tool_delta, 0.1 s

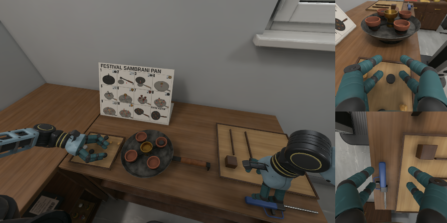R 300 480 143, 0 100 0, 17 0 99, 66, tips 19 -41 132, 19 41 131, -19 41 131, -19 -41 131. L -284 529 287, 87 50 -3, -3 0 -100, 34, tips 19 25 131, 19 -25 131, -19 -25 131, -19 25 131. Base. Head 12 45. Camera 585, 0 71 71, 100 0 0

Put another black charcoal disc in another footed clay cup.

R500500500500500500501t500500500i500500500m500501500r500499500 L493500504500500500499t500499500i500500500m500500500r500500500 B500500500
